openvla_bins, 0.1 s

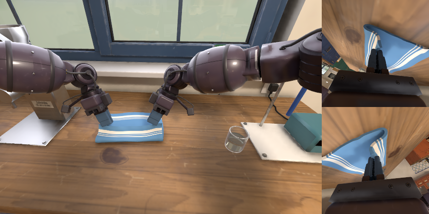R -27 48 532, -47 85 24, 2 28 -96, 2. L -197 53 528, 35 90 27, -1 -29 96, 3. Head 4 34. Camera 1282, 0 -82 -57

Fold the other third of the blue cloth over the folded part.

128 129 135 125 128 128 0 128 129 135 124 128 128 15 128 128
